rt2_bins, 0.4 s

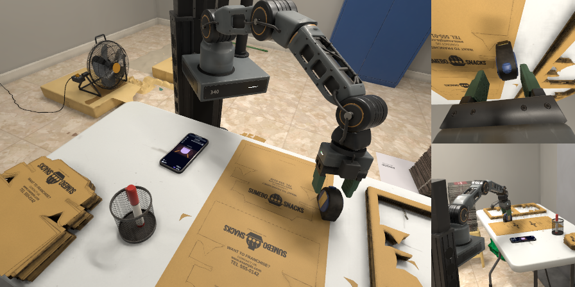R 723 47 79, 21 -10 -97, 47 88 2, 61. Camera 946 -367 514, -68 31 -66, 35 93 7

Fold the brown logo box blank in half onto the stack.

0 79 87 134 153 166 101 1
